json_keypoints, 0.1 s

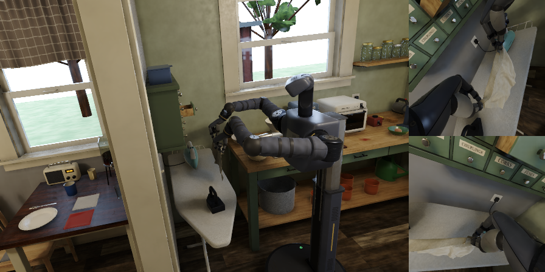R 450 -411 1156, 10 24 -97, 93 -38 0, 0, tips 15 40 125, 16 54 126, 7 45 63, -10 43 56, -22 42 51. L 450 -235 1137, 0 0 -100, -79 62 0, 0, tips 15 -40 124, 17 -54 125, 6 -44 67, -10 -42 60, -21 -41 54. Camera 763 1162 1794, -14 -92 -36, -98 19 -10
{"right": {"points": [438.1, -439.3, 1271.6, 440.4, -406.8, 1155.7, 458.9, -414.3, 1155.6], "thumb": [14.7, 40.5, 125.0], "index": [16.1, 54.2, 126.3], "middle": [6.6, 45.1, 62.7], "ring": [-10.1, 43.2, 55.8], "little": [-21.9, 42.0, 51.0]}, "left": {"points": [449.6, -234.6, 1257.4, 442.1, -228.6, 1137.3, 457.8, -240.9, 1137.4], "thumb": [14.7, -39.6, 124.5], "index": [16.7, -54.4, 125.3], "middle": [6.2, -44.4, 67.3], "ring": [-9.7, -41.8, 59.8], "little": [-21.1, -40.6, 54.1]}}

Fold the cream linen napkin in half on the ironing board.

{"right": {"points": [433.3, -431.5, 1258.3, 435.6, -399.0, 1142.4, 454.1, -406.6, 1142.4], "thumb": [16.0, 53.6, 120.6], "index": [18.3, 38.9, 120.8], "middle": [6.6, 44.3, 63.3], "ring": [-10.2, 43.5, 55.6], "little": [-21.3, 41.1, 51.5]}, "left": {"points": [444.8, -226.9, 1244.2, 437.3, -220.8, 1124.1, 453.0, -233.2, 1124.2], "thumb": [15.5, -45.3, 122.7], "index": [17.4, -49.2, 123.5], "middle": [5.9, -44.3, 66.6], "ring": [-10.3, -41.8, 59.2], "little": [-20.8, -40.7, 53.2]}}
